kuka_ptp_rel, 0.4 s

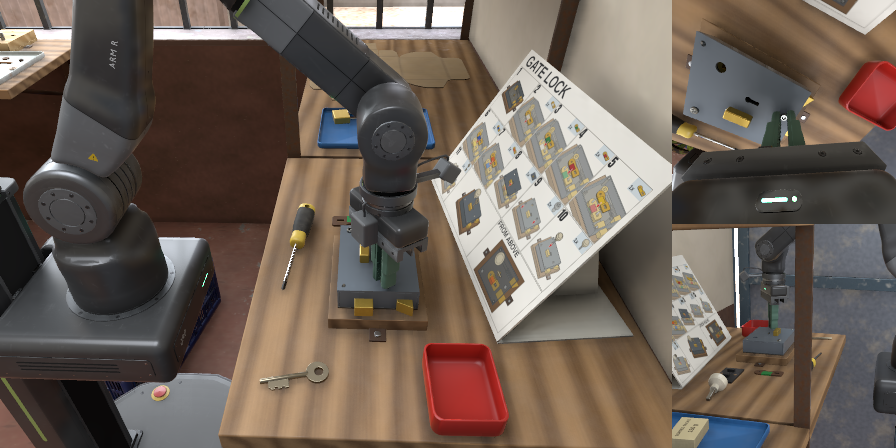R joints -2 30 101 0 48 149, 476 -54 72, 1 0 -100, 54 -84 1, 9. Torso joints 454. Camera 436 -559 537, -4 80 -60, 100 4 -1

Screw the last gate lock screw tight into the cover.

PTP_REL {A1 -0.21, A2 0.01, A3 0.01, A4 -0.07, A5 0.10, A6 15.77}
GRIP(23.9)
